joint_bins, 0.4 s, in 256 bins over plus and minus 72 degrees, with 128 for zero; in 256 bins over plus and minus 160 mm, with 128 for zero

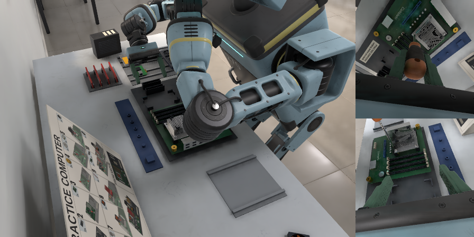R joints 80 65 -50 129 -68 56 -41, 397 -137 130, 0 82 -57, 100 1 0, 90. L joints 119 12 -61 121 103 -115 -128, 331 27 215, 1 0 -100, 87 50 0, 31. Torso joints 354. Base. Camera 659 735 732, -29 -69 -66, -92 40 -2

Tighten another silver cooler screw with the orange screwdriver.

128 128 128 128 128 128 128 209 138 133 119 128 133 139 142 0 128 128 128 128
